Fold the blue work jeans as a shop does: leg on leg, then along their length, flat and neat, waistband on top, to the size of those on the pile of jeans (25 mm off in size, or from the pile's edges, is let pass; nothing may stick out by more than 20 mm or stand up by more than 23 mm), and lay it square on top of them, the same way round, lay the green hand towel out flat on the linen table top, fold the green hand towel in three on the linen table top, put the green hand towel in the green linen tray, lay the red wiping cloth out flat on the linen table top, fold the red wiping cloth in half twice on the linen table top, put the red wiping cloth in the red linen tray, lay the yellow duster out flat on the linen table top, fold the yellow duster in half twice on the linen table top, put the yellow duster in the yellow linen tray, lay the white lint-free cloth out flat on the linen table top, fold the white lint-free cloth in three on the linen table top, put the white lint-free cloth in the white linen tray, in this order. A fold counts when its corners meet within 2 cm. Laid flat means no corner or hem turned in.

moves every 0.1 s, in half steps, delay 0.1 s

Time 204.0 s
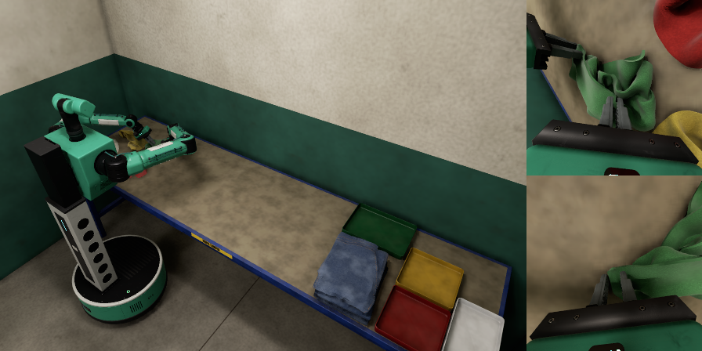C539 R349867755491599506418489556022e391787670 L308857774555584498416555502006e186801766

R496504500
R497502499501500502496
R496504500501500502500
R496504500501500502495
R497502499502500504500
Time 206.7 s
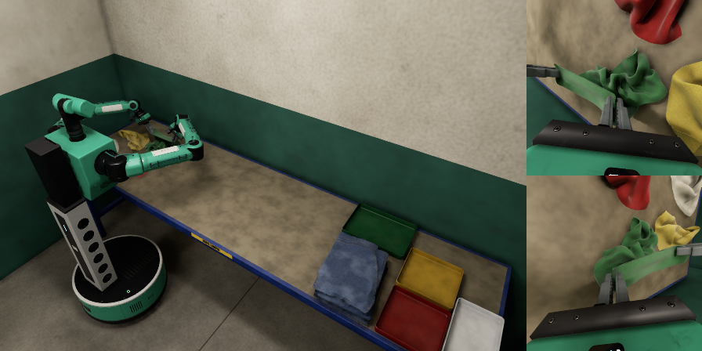C539 R350835754457587526425450544006e404785652 L310834777546585475425552540006e194793770

R510432482510504517500 L505434496491506484500
R510432482510506517500 L504432494490504483500
R510436478510506517500 L503434492488504484500
R511432477510506517500 L504432494488504484500e498492501
R513432476510504517500 L503432492490504483500
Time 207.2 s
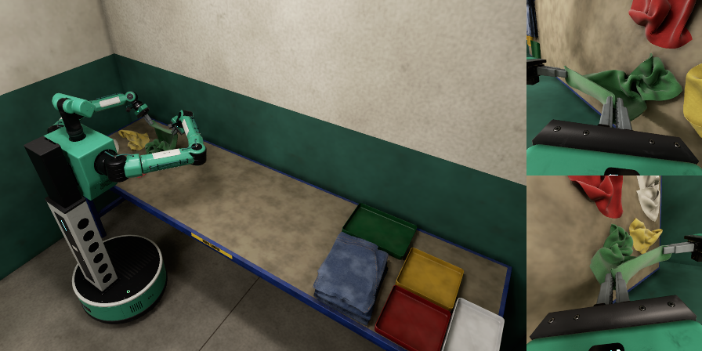C539 R352817750445575536437434540006e410783641 L312817776556575464437566540006e193791770

R511434475510504517490 L503432488490504483500
R512434474510504517500e512500464 L504434485490504483500
R513434472511502515500e512496464 L506434484491502484500
R514436469511500515500e510500465 L507436481489500485500
R515436466509500516500e510500465 L505436478489498485500
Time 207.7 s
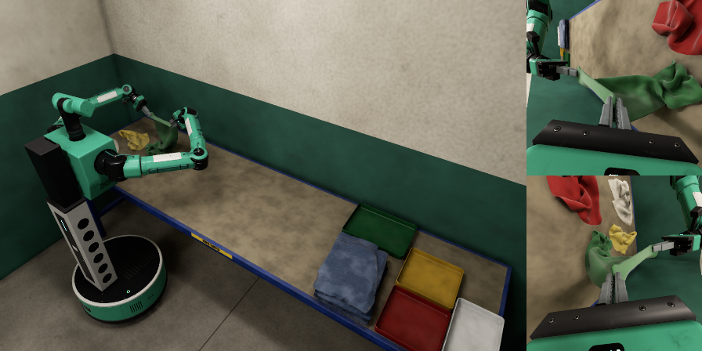C539 R355799744435562545449421535004e413783630 L314799773565561455450579535006e192789770

R517436466509500516500 L504434476489498485500
R519436465509500514500 L504438474490500487500e503496501
R519434465510500513500 L506436475491500486500e503490501
R516438464510500513500 L505436473491498486500e503494501
R517438466509500516500 L504436474489498485500e503500501
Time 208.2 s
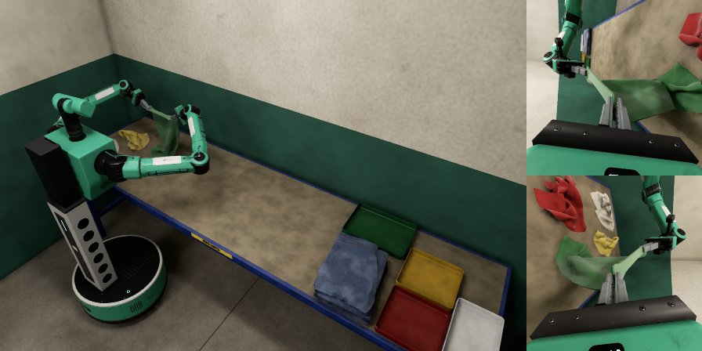C539 R358782736428548550460412527004e416782621 L316782766572547449461588527006e192788770

R518438467509500516500 L504438476489498485500
R515450471508500512500 L502450481492498488500
R512464479506500508500 L500464487494500492500
R508480488 L497478495
hold
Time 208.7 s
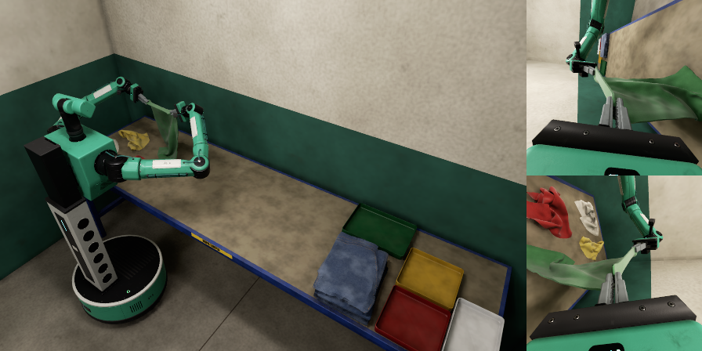C539 R361769729423535553471406519004e417783614 L319768759577535446472594520006e194788770

R505498496
R505498496
hold
hold
hold
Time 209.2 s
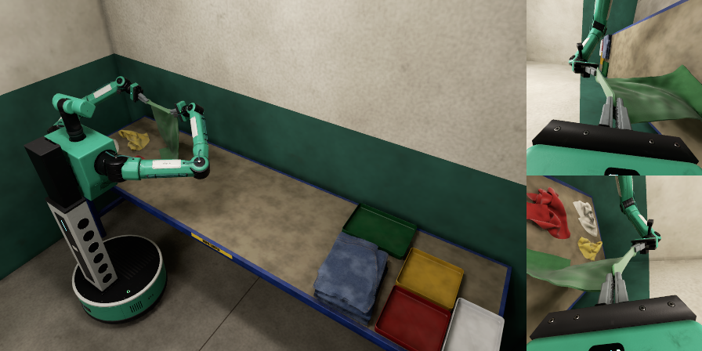C539 R361768729423534554472406519004e417783613 L319767759577534446472594519006e194788770

hold
hold
hold
hold
hold
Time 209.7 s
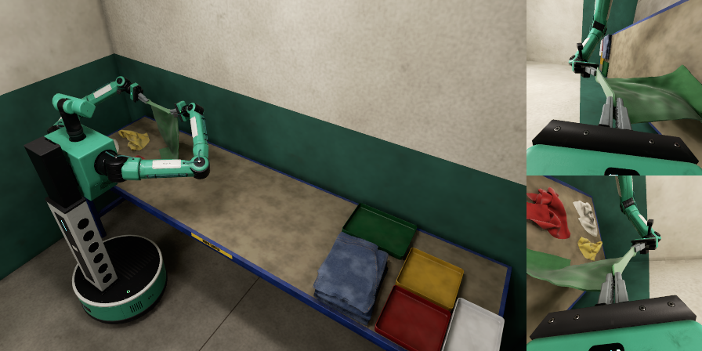C539 R361768729423534553472406519004e417783613 L319767759577534446472594519006e194788770

hold
hold
hold
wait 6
R508484503 L502486508500498500500
R511468510501500502500 L506470513
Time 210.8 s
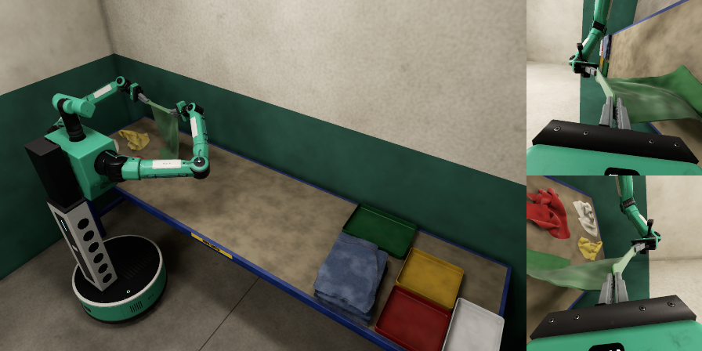C539 R361768729423534553472406519004e417783613 L319767759577534446472594519006e194788770

R515454517502500504500 L510458517499498498500
R515448524502500504500 L514450520
R517444527502500504500 L518448525497498499500
R521446530502500504500 L520448528497498497500e538474507
R525450535502500504500 L523452531e540474506
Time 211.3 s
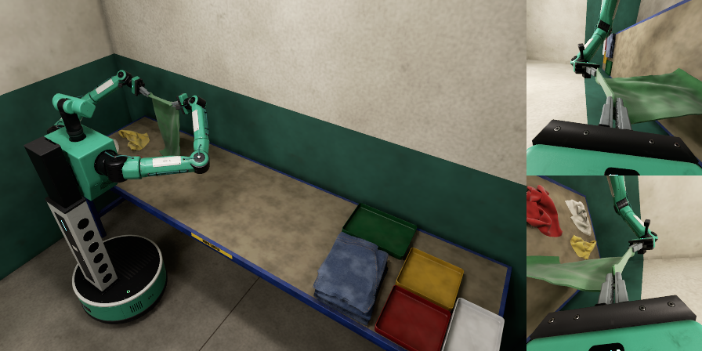C539 R365757734422532553474405518004e416779621 L323757764578532446474595518005e201784772

R524454537503500503500e489478547 L525454535498500496500e546478505
R526460541504502505500 L527460540497500495500e550484503
R528462542504502505500 L528462542497500495500
R530466541503500505500 L528464542496498495500
R529464544503500505500 L528464542
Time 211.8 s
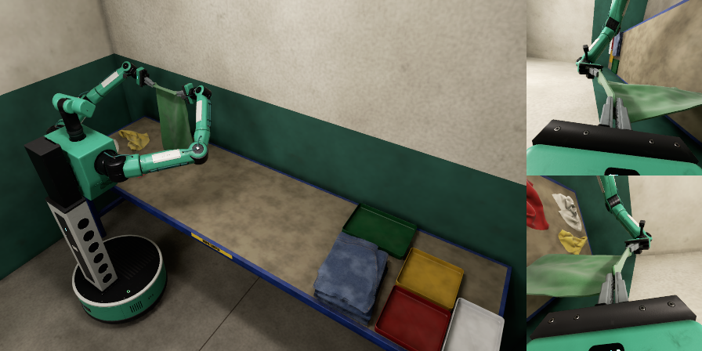C539 R372745745421528554477404516004e413774633 L330745774579528445477596516005e213778773

R529462544503502503500 L528462542498498496500
R530462541503502503500 L528462542497500495500
R529464539504500505500 L527464540497500495500
R527466540504500505500 L527466540497498495500
R521472532 L521470532
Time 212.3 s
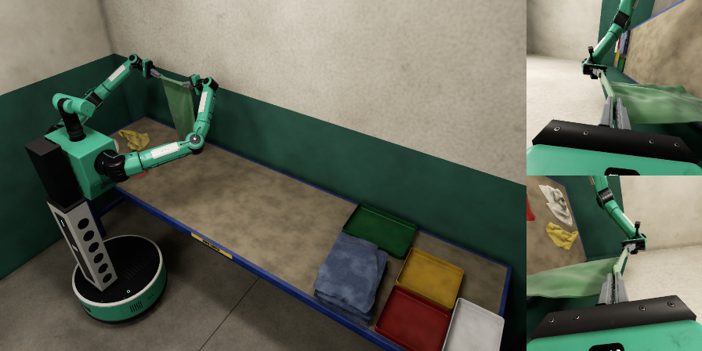C539 R381736757419523555481403513004e406768647 L339736786580523444481597513005e228771772

R515476522501502502500 L515478522499500498500
R506486508 L504486509
L500494500
hold
hold
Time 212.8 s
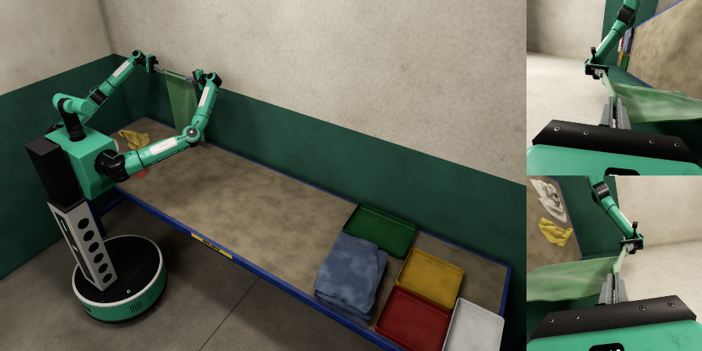C539 R384731763419521555483402512004e402763654 L342731792580521444483598512005e236766770

hold
hold
hold
L495498498
hold
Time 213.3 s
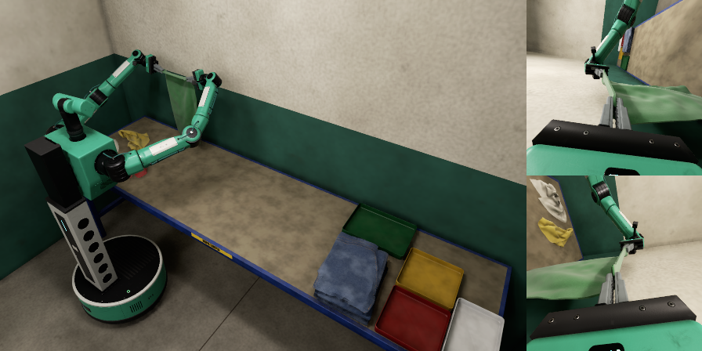C539 R384732763419521555483402513004e402763654 L342731792580521444483598512005e235766770

hold
hold
hold
B500497500
B500491500
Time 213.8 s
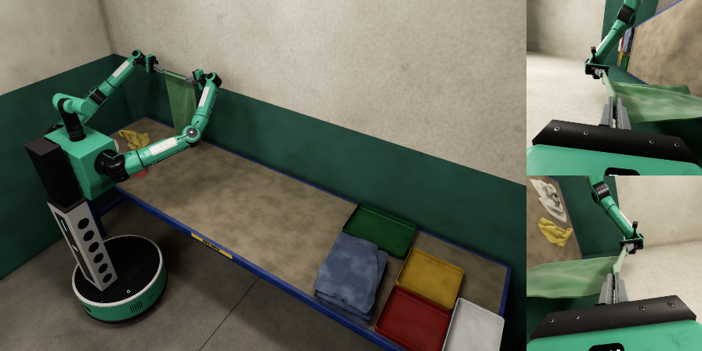C539 R384732763419521555483402513004e402763654 L342731792580521444483598512005e235766770

B500485500
R506498493503500501500 B500479500
B501472500
R504498494 B501467500
B500462500
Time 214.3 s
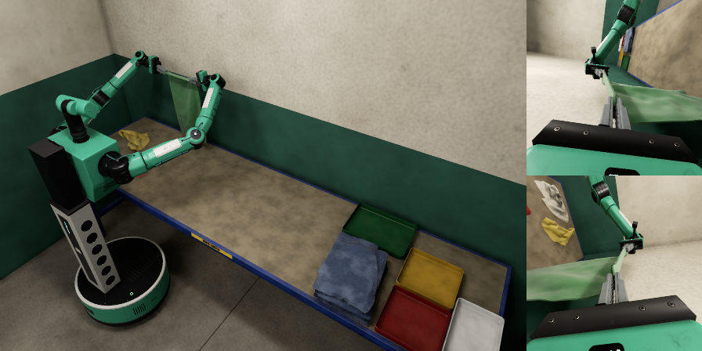C539 R392731758419521555483402512004e410763649 L349731787580521444483598512005e243766765

B500457500
B501451500
B501447500
B501444500
B501440500
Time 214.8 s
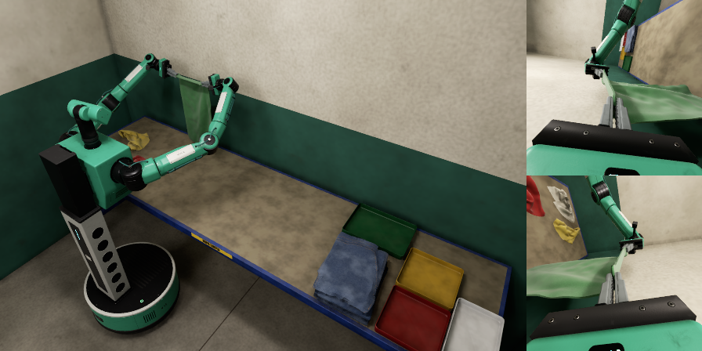C539 R412731745419521555483402512004e430763636 L370731773580521444483598512005e263766752

B501435500
B500433500
B500431500
B501429500
B501428500
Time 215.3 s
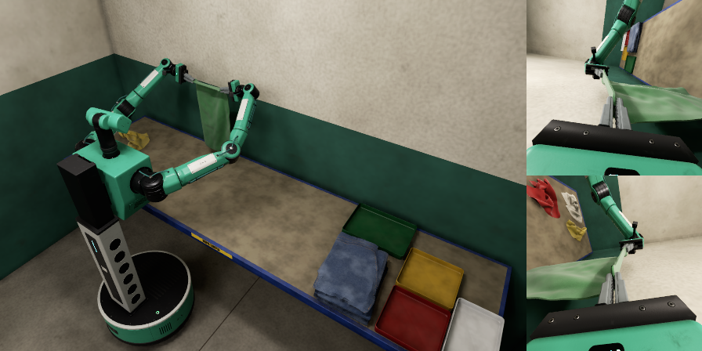C539 R441731725419521555483402512004e459763616 L399731753580521444483598512005e292766732

B501427500
B501426500
B501427500
B501427500
B501427500
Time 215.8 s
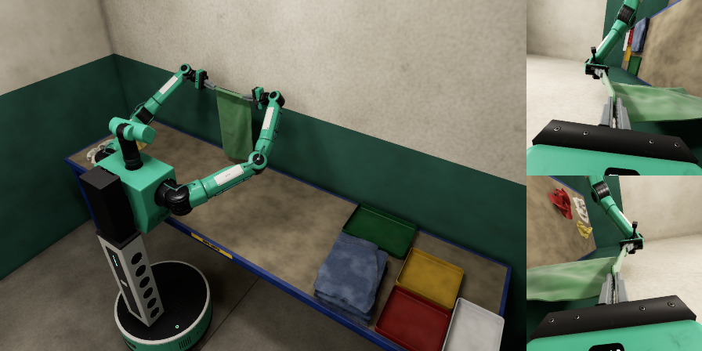C539 R475732703419521555483402512004e492763594 L432731731580521444483598512005e325766710

L497498499 B501429500
B501432500
B501434500
B500438500
B500441500
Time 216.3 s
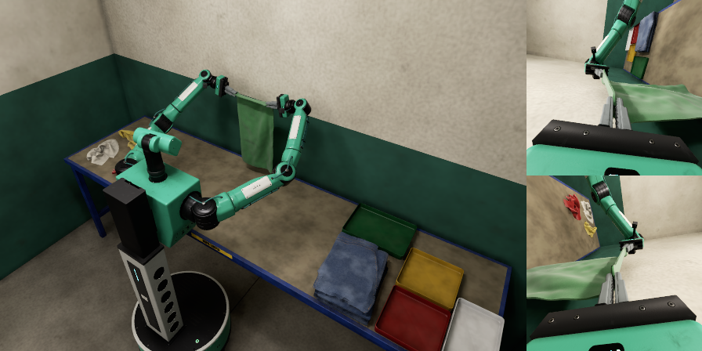C539 R506732682419521555483402512004e524763573 L464731710580521444482598512005e357766689

B501444500
B501449500
B500453500
B500459500
B501464500
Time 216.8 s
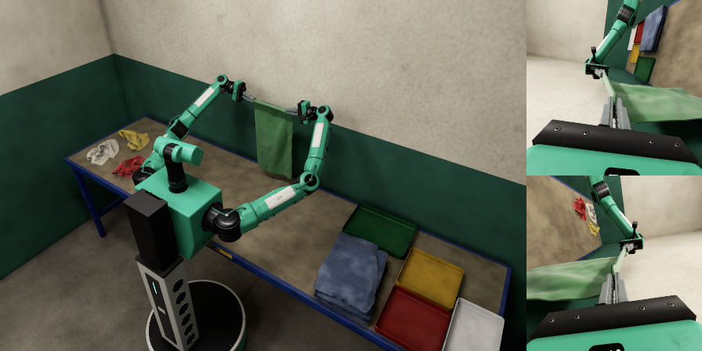C539 R531732666419521555483402512004e548763557 L488732694580521444482598512005e381766673

B501469500
B500474500
B500481500
B500487500
R493496499 B500493500
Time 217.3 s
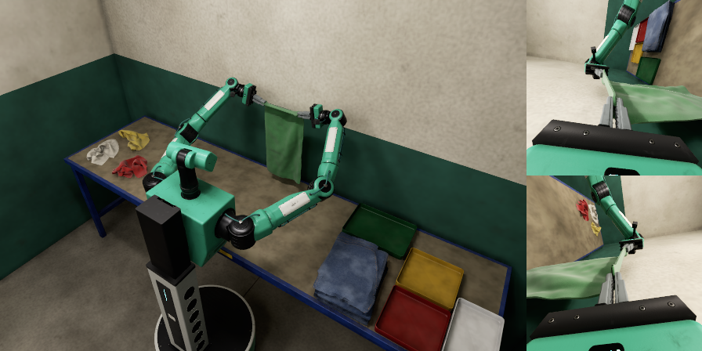C539 R544732657419521555483402512004e561763548 L501731685580521444482598512005e394766664

hold
hold
R495498498
R498498496 L498498496 E495499
E479496
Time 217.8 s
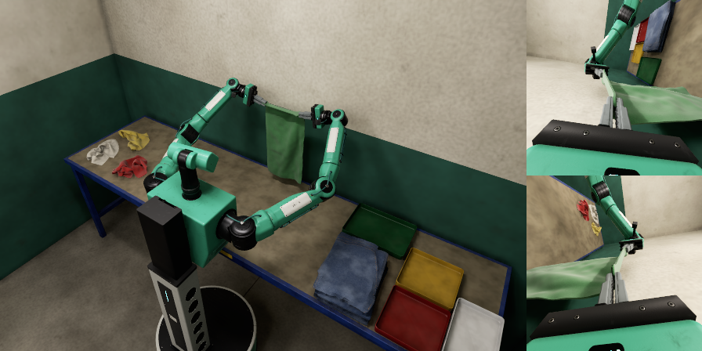C539 R544731656419521555483402512004e562763547 L502732685580521444483598512005e395766663

E462492
E458491
hold
hold
hold
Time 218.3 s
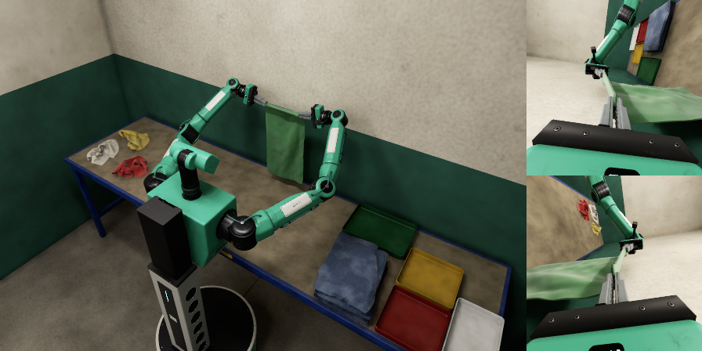C539 R544731656419521555483402512004e562763547 L502731685580521444483598512005e395766663

hold
hold
hold
hold
hold
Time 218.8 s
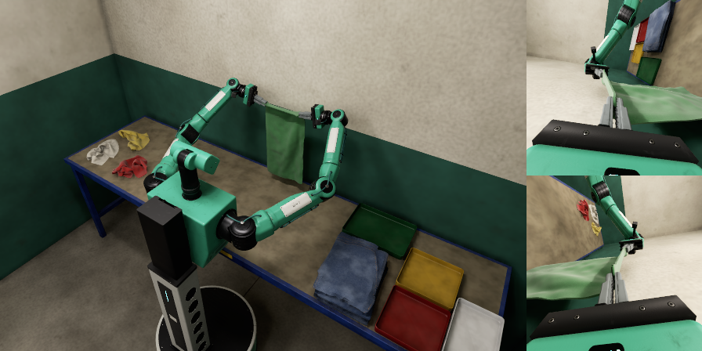C539 R544731656419521555483402512004e562763547 L502731685580521444483598512005e395766663

hold
hold
hold
hold
hold
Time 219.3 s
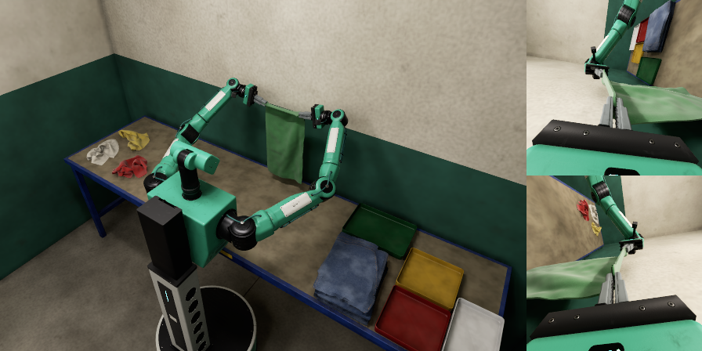C539 R544731656419521555483402512004e562763547 L502731685580521444483598512005e395766663

hold
hold
hold
hold
hold
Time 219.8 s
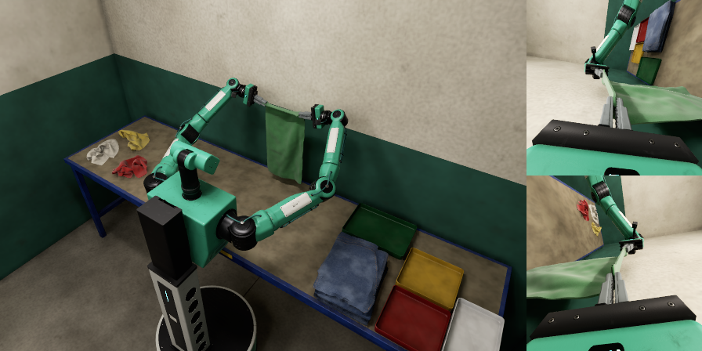C539 R544731656419521555483402512004e562763547 L502731685580521444483598512005e395766663

hold
hold
hold
R498518497499500498500 L498518497501500502500
R497540495 L496540498
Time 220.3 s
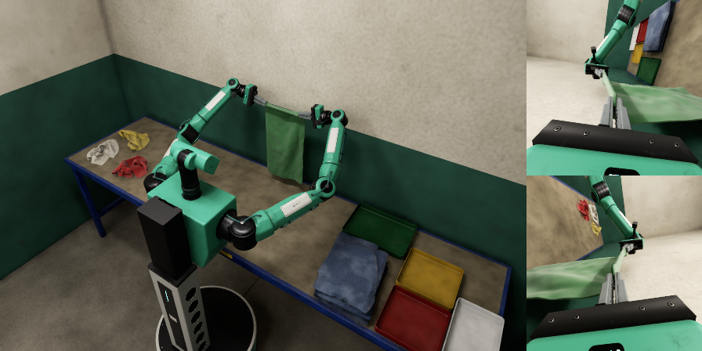C539 R544731656419521555483402512004e562763547 L502731685580521444483598512005e395766663

R497562492498500497500 L494560495502500503500
R493570486497500495500 L489568488503500505500
R481566469497500495500e523544463 L479566473503500505500
R469558456497500495500e528538449 L469558458505500507500
R465550446497500495500 L462550448506500505500
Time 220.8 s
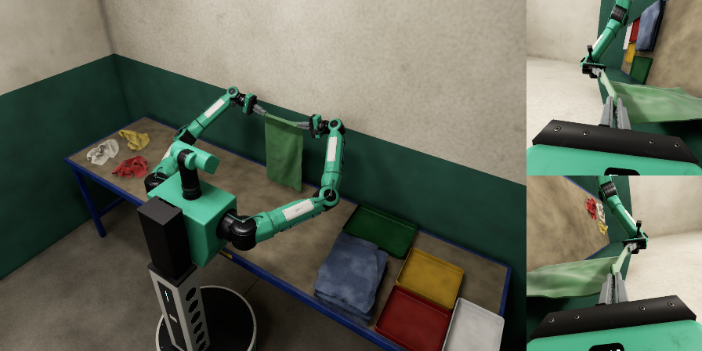C539 R542747653420525555479403515004e567773540 L500747682580525445479597514005e388777665

R464548444497498495500 L461548447505502504500
R465552446495498493500 L460552450503502505500e444532500
R468552449495500493500 L463552453502500506500e443526498
R466552451497500495500 L464552452503500505500e449526496
R465554449497498495500 L465554449503502505500
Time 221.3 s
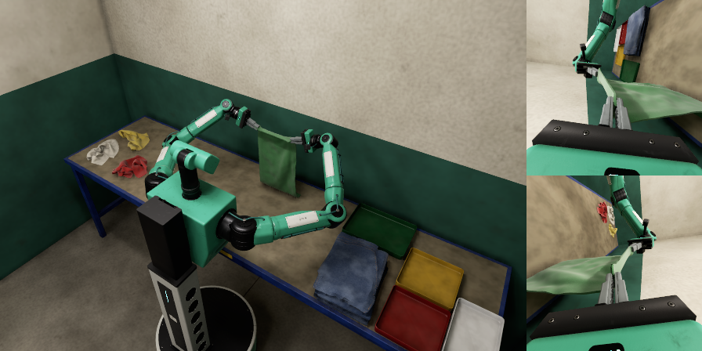C539 R533762640422531554474405518004e573782525 L491761669578531446474595517005e371786665

R466558451497498495500e510520452 L466556451503502505500
R467558452497500495500 L465556453505500507500
R469556451495500493500 L467556455505500507500
R469556451495498493500 L465554453503500505500e456514489
R469558451497498495500 L465556453503502505500e455514487
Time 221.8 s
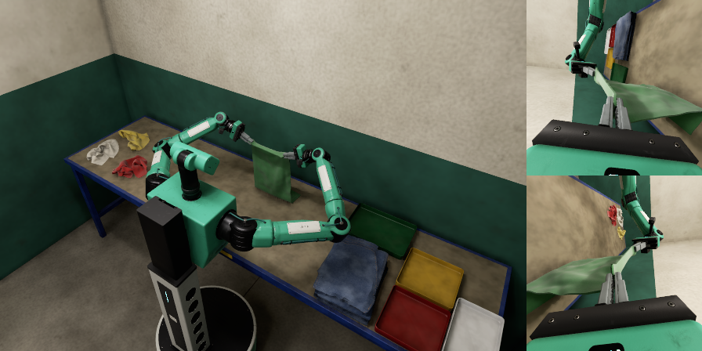C539 R525777627424536553470407521004e576788510 L483777656577537447469593521005e358793663

R468556454497500495500 L464556454503502505500
R470556453495500493500 L465558453503500505500
R468558454495500493500 L465558453503500505500
R468556454495500493500 L467556455503500505500
R469556451497500495500 L467558455505500507500
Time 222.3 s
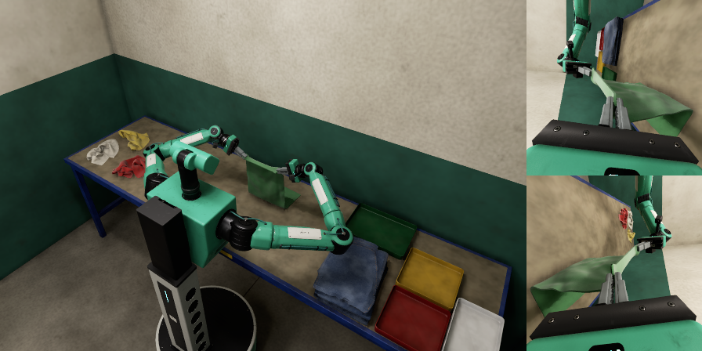C539 R516793615425542552466409524004e577792498 L474793644575542448466591523005e345797659

R469558451497498495500 L465556453505502507500
R470560453495498493500 L465556453505502507500
R471558454495500493500e499500467 L467556455503500505500e464500483
R470556453494500492500 L467556455505500507500
R469556451494500492500 L464558454506500508500
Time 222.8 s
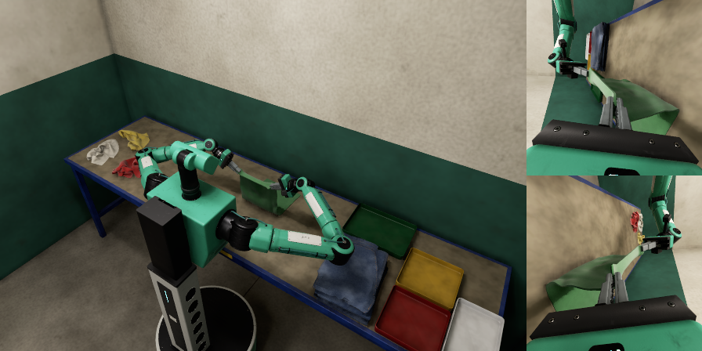C539 R508809603427547550461412526004e576794487 L466809632573547450461588526005e334800654

R470558453494500492500 L465558453506500508500
R471558454494500492500 L467558455506500508500
R471558454494500492500 L468558457506500508500
R470558453494500492500 L468558457506502508500
R470558453494500492500 L467558455506502508500
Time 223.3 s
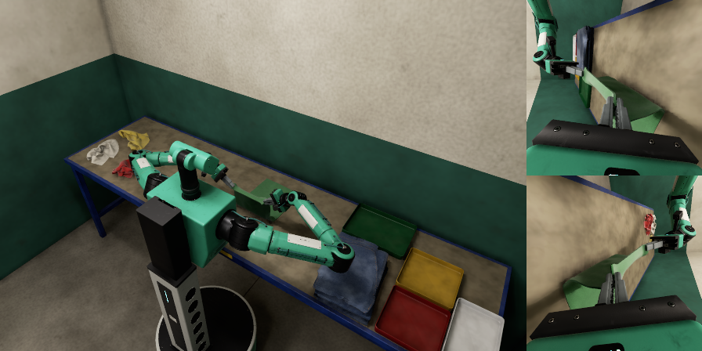C539 R499825591431554548455416531004e575795479 L457825620569554453455584531005e326800650

R470558453494500492500 L468558457506500508500
R468558454494500492500 L468558457506500508500
R471558454493500490500 L468558457506500508500
R471560454493500490500e497506492 L467558455506500508500
R470560453494500492500 L467558455506500508500
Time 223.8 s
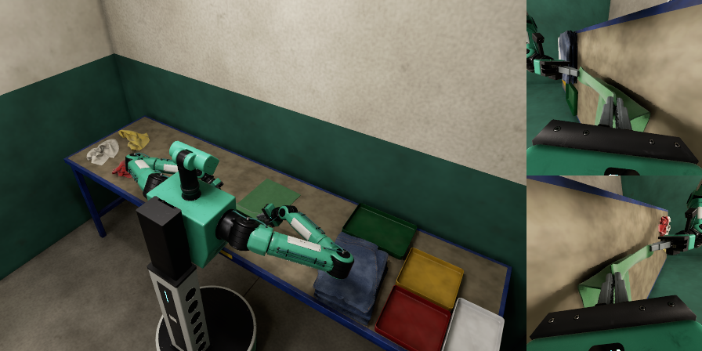C539 R491841579435561545450421534004e573798474 L449841608565561455450579535006e321802646

R471556454494500492500 L468556457505500507500
R477546463495500493500 L472546463505500507500e493506493
R484532472497500495500 L479532476503500505500
R493518486 L489518488502500503500
R498506494 L495506496
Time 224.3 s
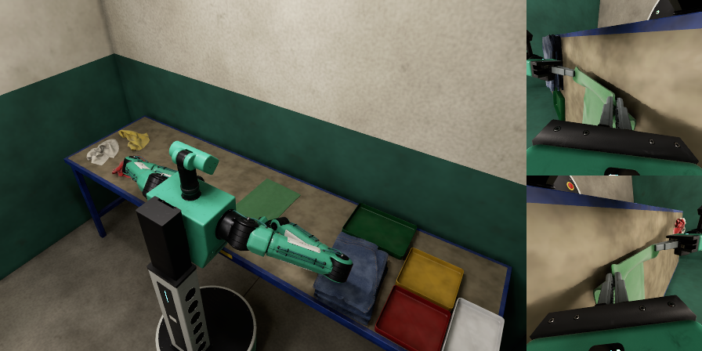C539 R484854569438566543446425537004e572800471 L442854597562566457446575538006e318805643

hold
hold
R502500499499500498500 B499500500
B490500500
B475500499
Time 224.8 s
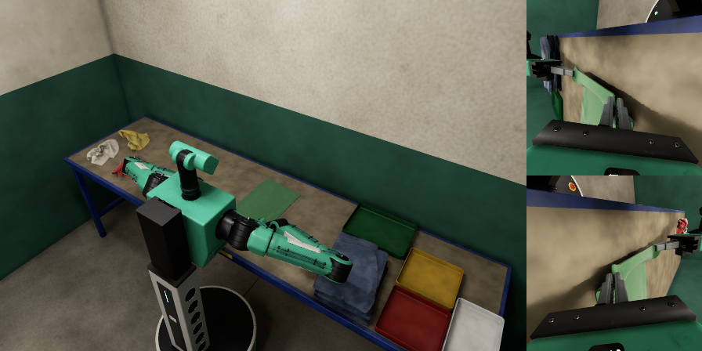C539 R484855568439566543445425538004e572801471 L441855597561567457445575537006e318805643

B462500499
B456499499
B460499500
B473500500
hold
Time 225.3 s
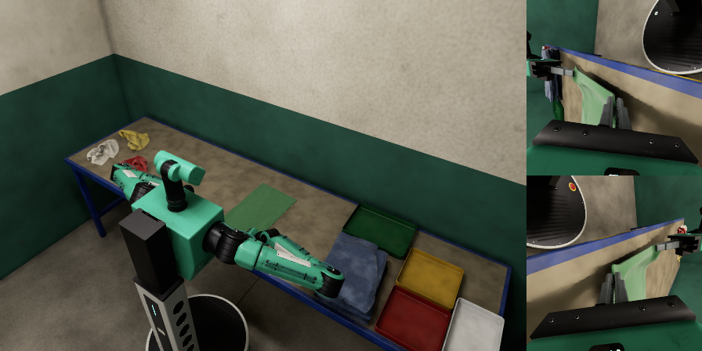C539 R472855550439566543445425537004e562801455 L430854579561567458445575538006e308805628

hold
hold
hold
hold
hold
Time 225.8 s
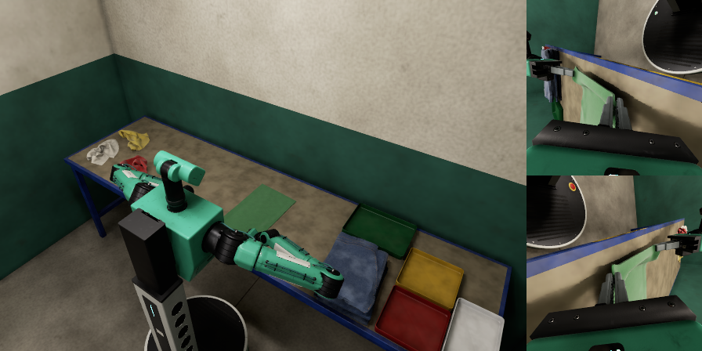C539 R472855551439566543445425538004e560801454 L430855579561567457445575538006e307805626

hold
hold
hold
R502498499
R498502497 L499502498
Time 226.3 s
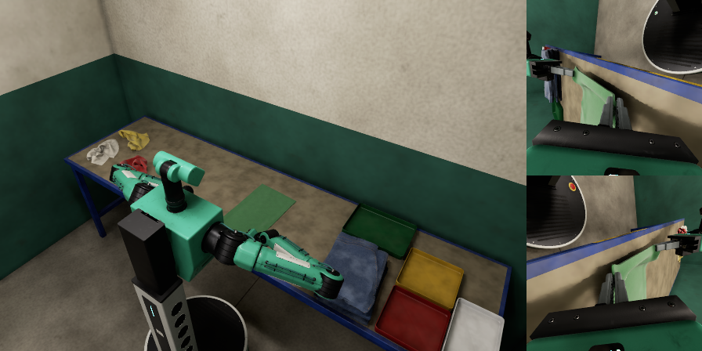C539 R472855550439566543445425538004e560801454 L430855579561567457445575538006e307805626

R498510497498500497500 L498510497502500503500
R498516497497500495500 L498518497503500505500
R499520498495500493500 L499520498505500507500
R498520497495500493500 L498520497506500505500
R498520494495500493500 L496522498506500505500
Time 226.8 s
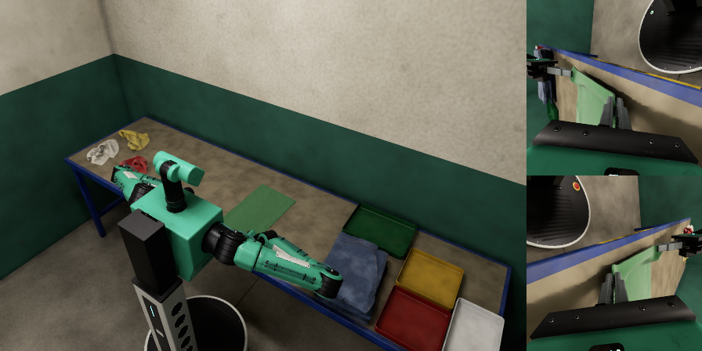C539 R471859550441569541443428539004e560803455 L430858579559569458443572539005e308807626

R498520494495500493500 L495522496505500507500
R498520497495500493500 L497520495505500507500
R498518497495500493500 L498516497505500507500
L497510499
L497502499
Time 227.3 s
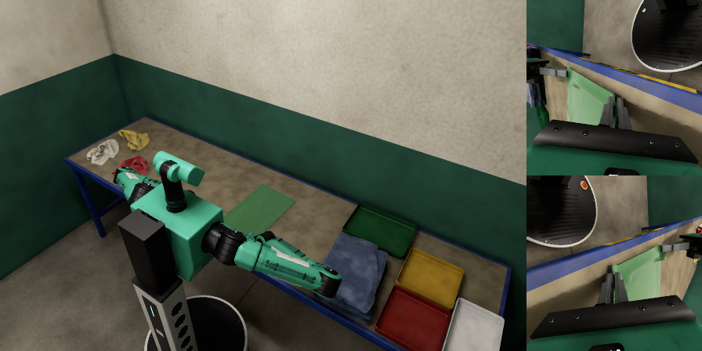C539 R471864549445574538439433542004e559806458 L429864578555574462439567542005e311811627

hold
hold
R502496499498500497515 L499496498503500501503
R503494498497500495512 L497494499505500504510
R502494496495500493500 L497494499503500505500
R501494497495500493505 L502494499503500505508
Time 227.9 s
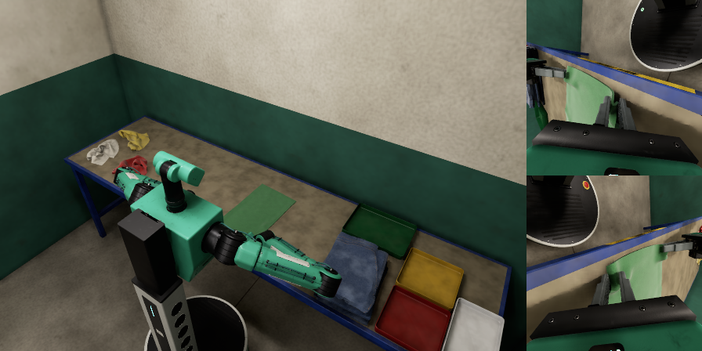C539 R471864549446575537438434543019e560806459 L429864578554576463438565543016e311811627

R501492497497500495500 L502494499503500505500
R503492498497500495504 L499494498503500505500
R507496493497500495500 L491496504503500505500
R512498489 L486496507
R514498488499500498500 L482498510501500502500
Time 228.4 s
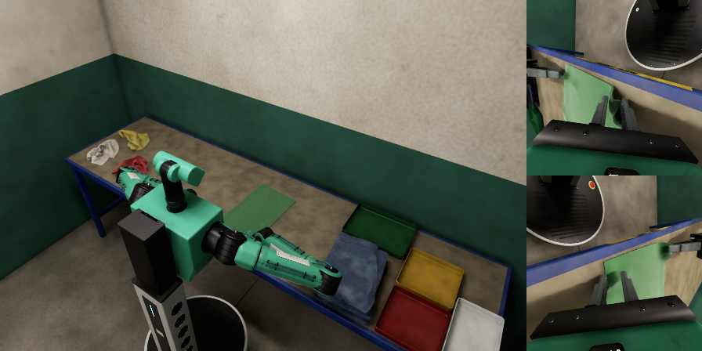C539 R472863548450579534435439545025e560805460 L428863578550579465435561545024e313811628

R514496488 L484498509501500502503
R514498488499500498500 L485498510
R515500487499500498503 L482498510501500502500
R515498487499500498500 L482500510
R515494487498500497500 L482496510502500503503
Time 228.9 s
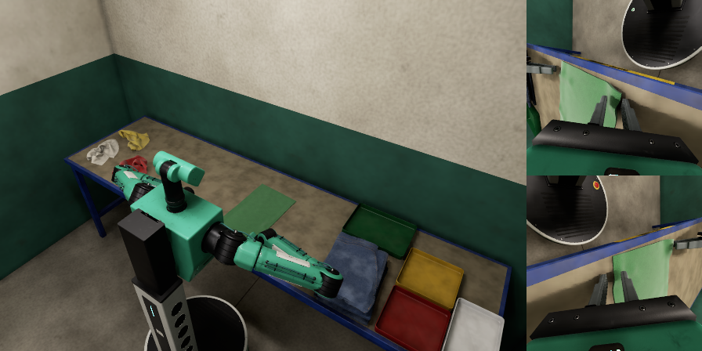C539 R477863545451580534434440546028e560802455 L424863581549580466434560546027e309807627

R516484489497500492500 L484484511505500507500
R517472493496500491504 L485472513507500510500
R519466492493500490500 L487466514507500510500
R519464492490500490500 L489464515507500510504
R518464495492500488500 L489464515508500512500
